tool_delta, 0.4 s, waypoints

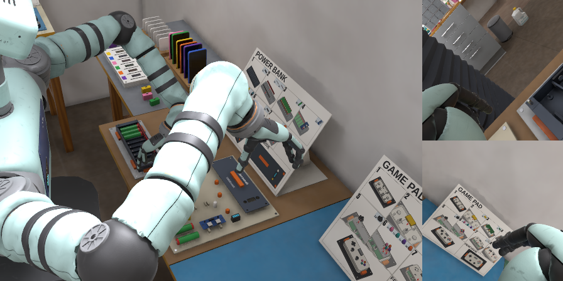R 111 575 641, 0 100 0, 97 0 24, 81, tips 13 -10 103, 18 89 104, 3 89 105. L -155 1003 1114, -1 100 0, 90 1 43, 52, tips 12 4 105, 13 -83 105, 5 -36 62. Base. Camera 1064, 1 63 77, 100 -2 0

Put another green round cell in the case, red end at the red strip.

R499500500 L407496509500499499500t500501500i500499500m500500499 B500500500
